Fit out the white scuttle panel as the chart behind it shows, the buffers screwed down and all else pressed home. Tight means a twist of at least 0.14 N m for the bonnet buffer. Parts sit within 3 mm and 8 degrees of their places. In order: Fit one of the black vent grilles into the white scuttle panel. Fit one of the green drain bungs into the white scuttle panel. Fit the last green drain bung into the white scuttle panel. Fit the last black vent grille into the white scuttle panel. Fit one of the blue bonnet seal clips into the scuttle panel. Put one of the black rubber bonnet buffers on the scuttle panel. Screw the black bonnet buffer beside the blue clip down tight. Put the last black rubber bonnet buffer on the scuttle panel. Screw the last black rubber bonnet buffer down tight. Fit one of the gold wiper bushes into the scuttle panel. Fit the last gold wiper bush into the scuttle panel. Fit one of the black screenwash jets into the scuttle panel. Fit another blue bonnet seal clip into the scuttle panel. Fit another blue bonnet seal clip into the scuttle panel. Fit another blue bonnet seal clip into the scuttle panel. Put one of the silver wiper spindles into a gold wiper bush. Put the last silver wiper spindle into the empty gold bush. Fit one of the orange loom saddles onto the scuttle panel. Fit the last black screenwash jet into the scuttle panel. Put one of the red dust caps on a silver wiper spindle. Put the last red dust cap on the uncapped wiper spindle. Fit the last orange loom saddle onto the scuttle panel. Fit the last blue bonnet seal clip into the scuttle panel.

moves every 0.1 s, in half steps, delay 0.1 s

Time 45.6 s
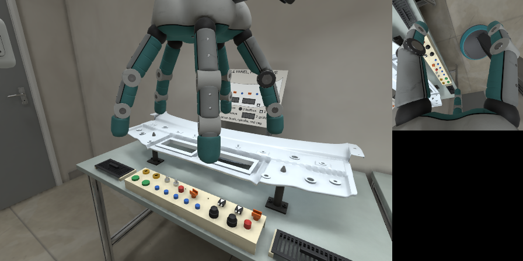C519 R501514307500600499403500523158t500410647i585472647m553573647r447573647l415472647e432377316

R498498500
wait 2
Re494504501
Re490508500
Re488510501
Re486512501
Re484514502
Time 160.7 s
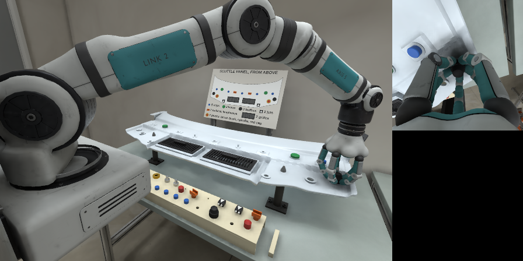C519 R611581379500600501455501411023t500481646i517492646m515514645r493519645l481497645e520483350

R497496497498502500500
hold
Ri465520469m471476472r514464471l535503474
hold
R498498499500500500500
Rt501527481i466521469m470477472r513463470l535502474
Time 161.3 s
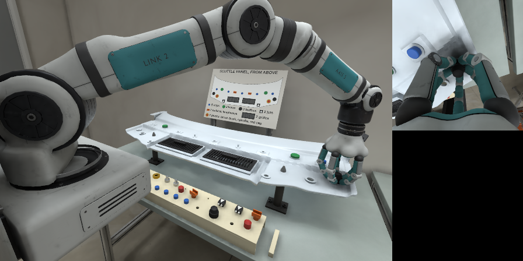C519 R611581379500600500456500410023t500482645i517492646m514514645r492519645l481497645e520483350

hold
hold
R498498499500500500500t501527481i466522469r512463471l536501474
hold
hold
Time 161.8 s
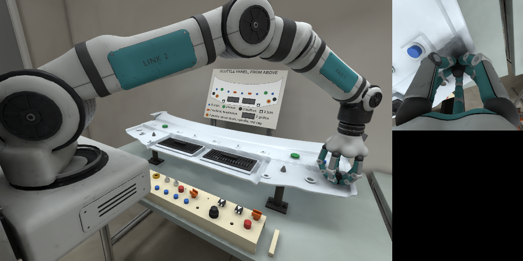C519 R611581379500600500458500409023t500482645i518493646m514514645r491518645l481496645e520483350

Rt501527481m470477472r512462470l536500474
Rt501527481i467523468m469478472
Rt501515492i479512486m484485488r509478487l520502489
Rt500501500i499500500m500499500r501500500l500501500
Rt500499500i501500500m500501500r500501500l499500500
Rm500501500
Rt500500499i500501499r499499499
Rt500500499i501501499m500501499r499500499l500499499
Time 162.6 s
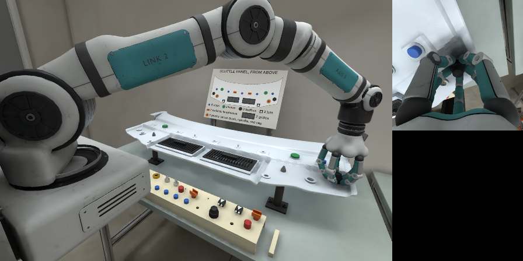C519 R611581379500600500456500410028t500479646i520491646m516516646r491521646l479496646e520483350

Rt500496499i504500499m502504499r496503499l497498499
Rt500494500i507500500m501506500r494503500l495496500
Rt500494501m501506501r494502501l495496501
Rt500497501i504500501m500503501r496500501l497497501
R498490499500502500500m499501501l499499501
R498478499500504500500
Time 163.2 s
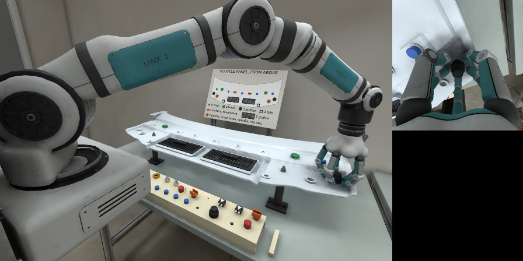C519 R611581379500600500456500410039t500473646i526491646m517522646r484523646l474492646e520483350

R496462499500504500500
R493446498i499500500
R485442498500494500500r499501500
R468456494500484500500t500504498i493502497m496494497r503495498l507502497
R444474491500474500500t500501500i499501500m499499500r500500501l501500500
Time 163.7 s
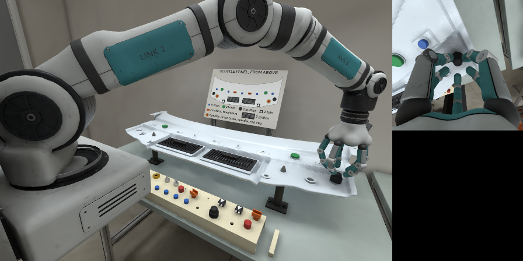C519 R609570378500600500457500410039t500473646i526491647m516522647r484523646l474492647e516474349

R421490489500462500500t500502500i497501499m498497499r502498500l503501499
R406498486500454500500t500507498i490503496m494492496r506492496l510503496
R399500484500450500500t500500501i501499501m501502501r500500501l498499501
R395502485500450500500l496499502
R395502485500450502500
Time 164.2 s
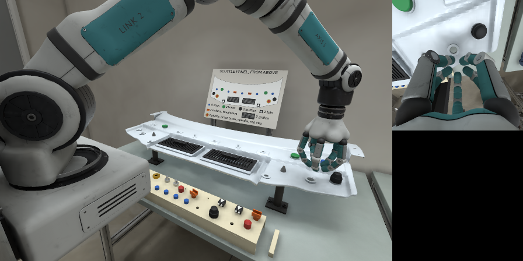C519 R586569375501600500496500400028t500477646i520493645m512517645r487518645l480493645e500453346

R395504483499448502500
R395506483499448502500t500499500m501501500r499501500
R398510486500448502500i501500500
R398516486500448500500
R398524488500448500500
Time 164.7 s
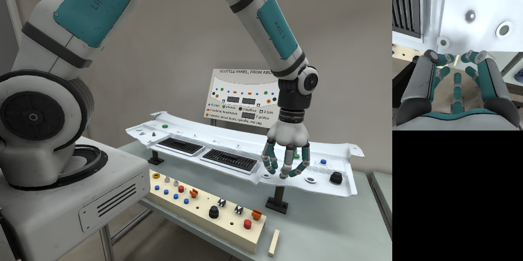C519 R558571371501600500544500410036t500474647i524492647m515521647r485521647l475492647e485441342

R401530492500448502500
R405538493499448502500
R408544494498448500500
R412546495500450500500
R419544496500454502500
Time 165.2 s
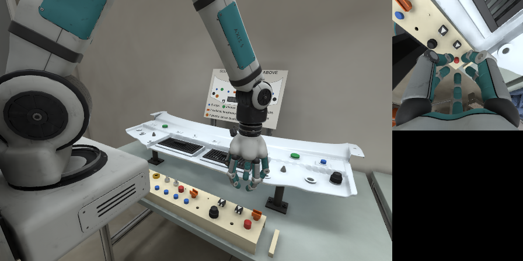C519 R531582369501600500582499443036t500474647i525492647m515521647r484521647l475492647e477437343

R431538495500462502500
R443532496500470502500
R458524496500476500500
R474516496500484500500
R485512498500490502500
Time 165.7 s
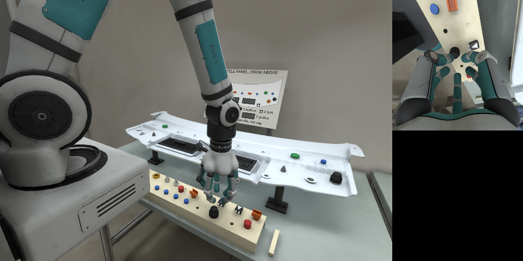C519 R516591369500600500596500471036t500474647i525492647m515521647r484521647l475492647e477437346

R493512498
R497510497502498500500
R501508498
R501506498
R501502498
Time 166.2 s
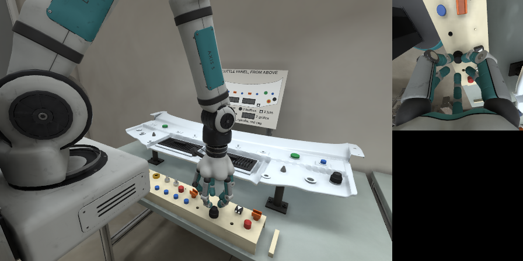C519 R515594368500600500597500475036t500474647i525492647m515521647r484521647l475492647e479439347

hold
hold
R500506498
R500516498
R500528498
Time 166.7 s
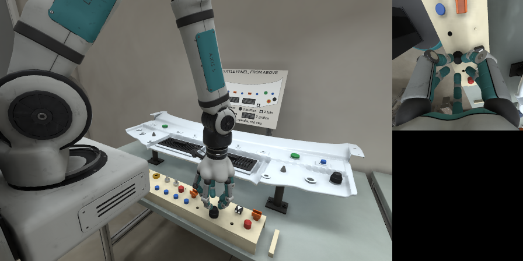C519 R515596368500600500597500474036t500474647i525492647m515521647r484521647l475492647e480440348

R500538498
R502536500
R500530500
R500520498
R500512498
